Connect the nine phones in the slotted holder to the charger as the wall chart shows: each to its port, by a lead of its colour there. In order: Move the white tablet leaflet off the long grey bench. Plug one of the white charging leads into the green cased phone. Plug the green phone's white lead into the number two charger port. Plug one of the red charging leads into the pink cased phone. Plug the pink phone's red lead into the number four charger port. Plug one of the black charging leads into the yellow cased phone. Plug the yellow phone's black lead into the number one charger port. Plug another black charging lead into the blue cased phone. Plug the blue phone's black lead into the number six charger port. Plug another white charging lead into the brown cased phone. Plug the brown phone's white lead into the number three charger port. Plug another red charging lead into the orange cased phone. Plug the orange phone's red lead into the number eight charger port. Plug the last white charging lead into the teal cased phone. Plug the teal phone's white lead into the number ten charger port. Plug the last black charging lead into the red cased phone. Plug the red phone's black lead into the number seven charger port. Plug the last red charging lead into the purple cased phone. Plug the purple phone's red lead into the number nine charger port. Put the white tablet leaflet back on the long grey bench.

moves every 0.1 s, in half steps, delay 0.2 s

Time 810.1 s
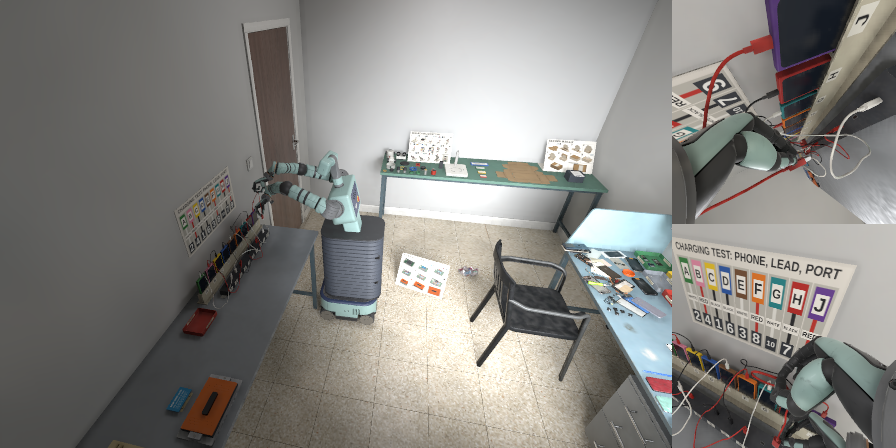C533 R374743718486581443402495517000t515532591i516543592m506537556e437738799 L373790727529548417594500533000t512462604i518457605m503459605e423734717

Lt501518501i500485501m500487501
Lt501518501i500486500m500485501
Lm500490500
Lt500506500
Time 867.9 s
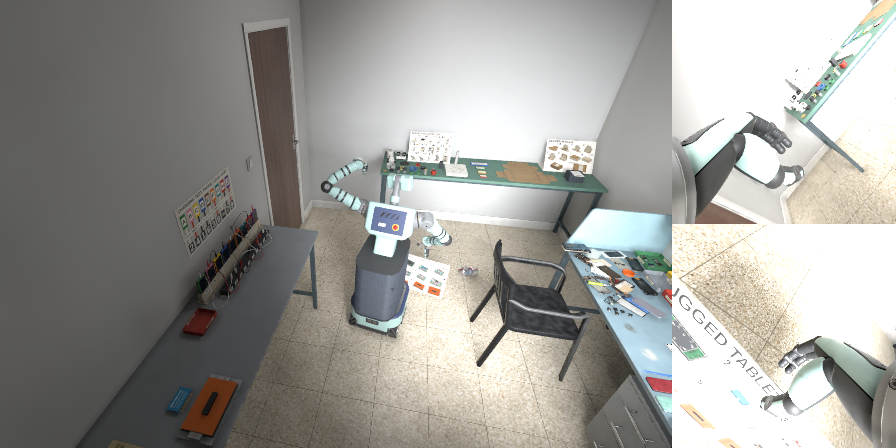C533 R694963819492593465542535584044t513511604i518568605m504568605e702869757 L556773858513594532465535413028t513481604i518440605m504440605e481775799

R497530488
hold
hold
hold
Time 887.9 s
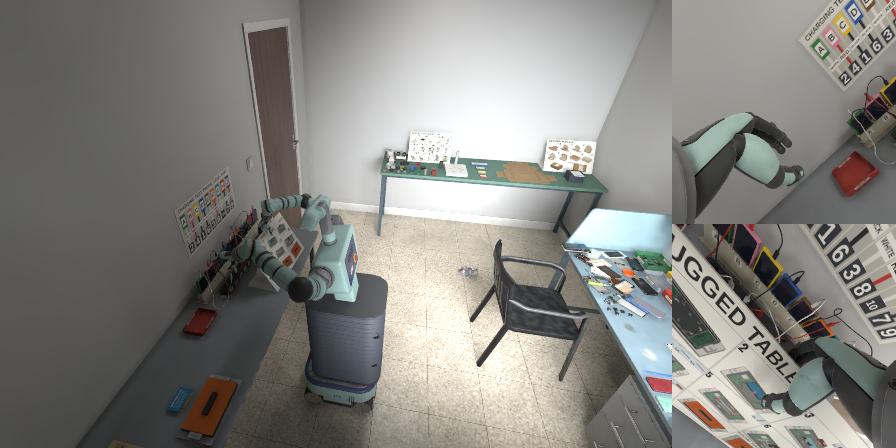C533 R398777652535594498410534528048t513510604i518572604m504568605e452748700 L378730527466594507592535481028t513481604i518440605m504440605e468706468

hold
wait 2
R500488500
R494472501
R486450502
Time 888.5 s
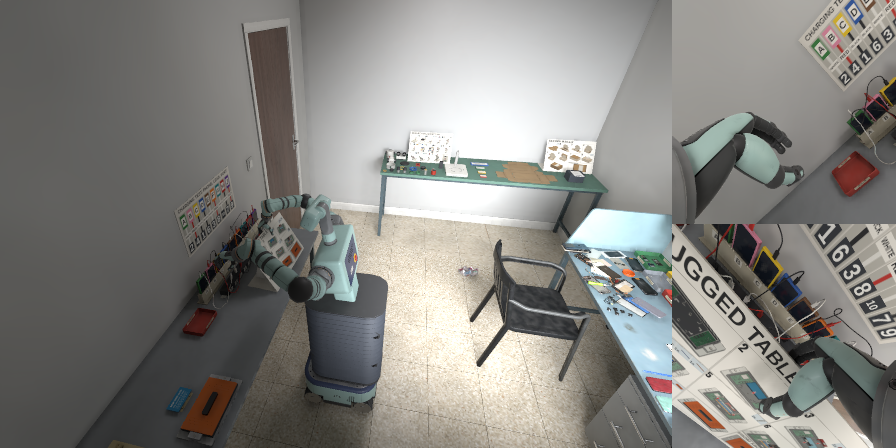C533 R398777652535594498410534528050t513508604i518571605m504570605e452747700 L378730527466594507592535481028t513481604i518440605m504440605e468706468

R480430502
R485422506501500508500e490464484
R500424510504498521500e507478501
R514432514504496534500e523490516
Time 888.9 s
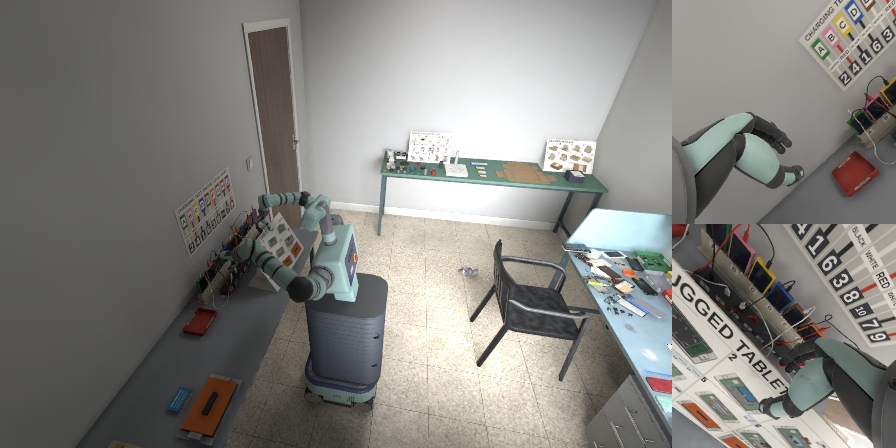C533 R394765653534594498410534529050t513508604i518571605m504570605e450740697 L378730527466594507592535481028t513481604i518440605m504440605e468706468

R526444518505494542500e538506530
R532450521507492546500e545518536
R535452520507492546500
R533456519505494545500
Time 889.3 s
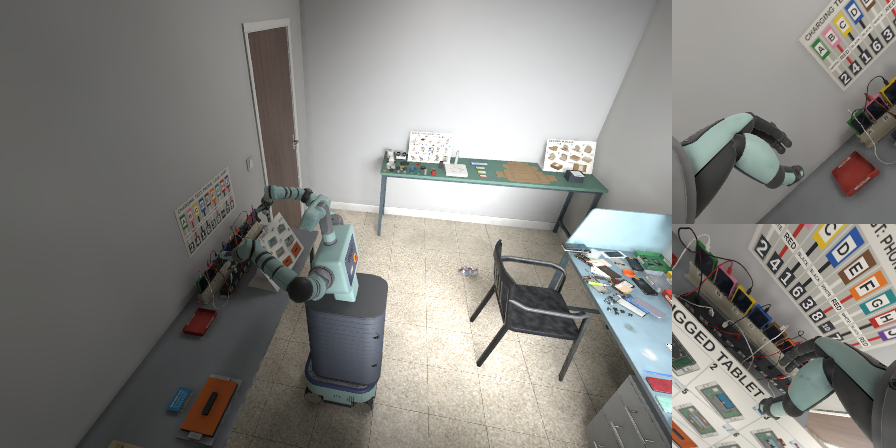C533 R396752656508600502404507526050t513508604i518571605m504570605e458740703 L378730527466594507592535481028t513481604i518440605m504440605e468707468

R532460518504494539500
R526466513505496532500
R518476509503498522500
R511486506502498514500
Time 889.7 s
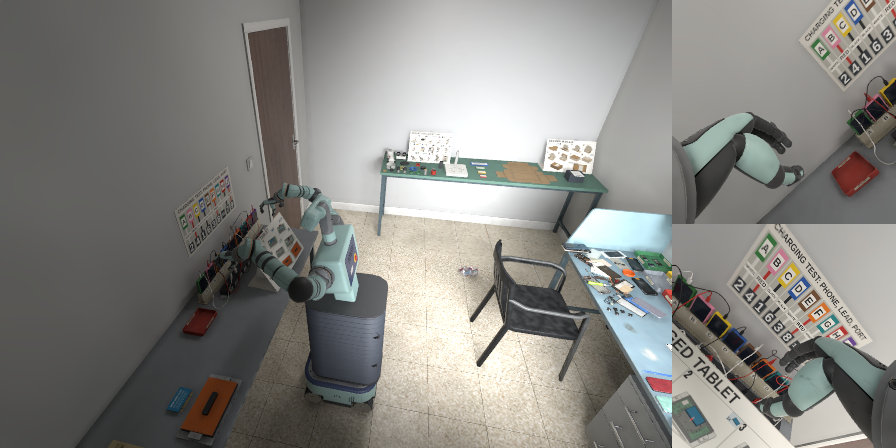C533 R402742660475597506406474521050t513508604i518571605m504570605e469743709 L378730527466594507592535481028t513481604i518440605m504440605e468706468

hold
R503496500
hold
hold
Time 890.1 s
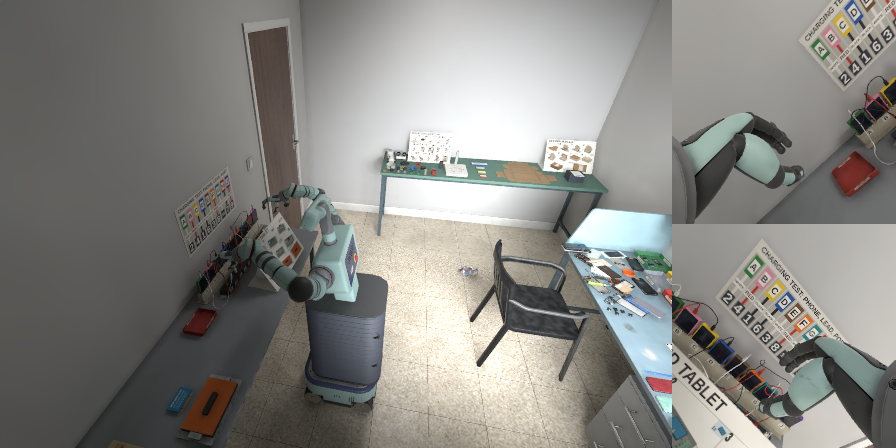C533 R403740661466594507408465519050t513508604i518571605m504570605e472744710 L378730527466594507592535481028t513481604i518440605m504440605e468706468

hold
hold
hold
hold
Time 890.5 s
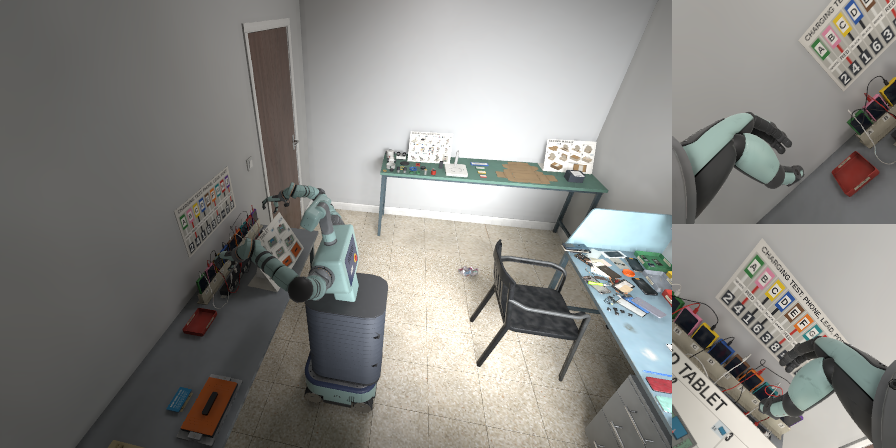C533 R403740661466594507408465519050t513508604i518571605m504570605e472744710 L378730527466594507592535481028t513481604i518440605m504440605e468706468

hold
hold
hold
hold
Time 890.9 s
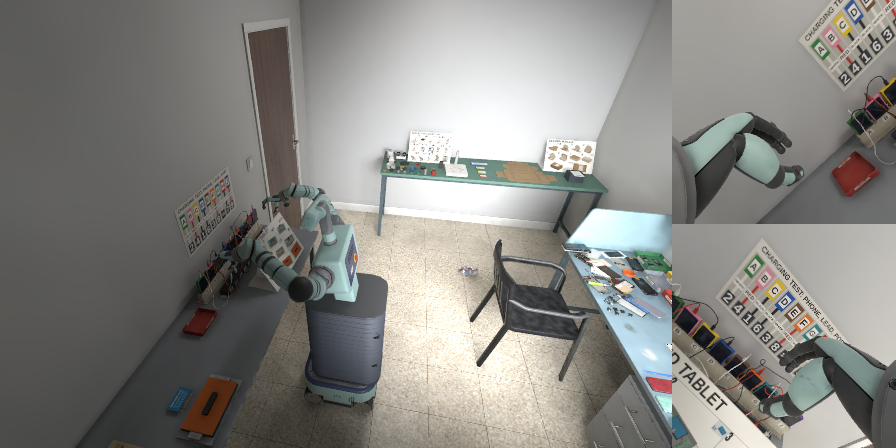C533 R403740661466594507408466519050t513508604i518571605m504570605e472744710 L378730527466594507592535481028t513481604i518440605m504440605e468706468

done
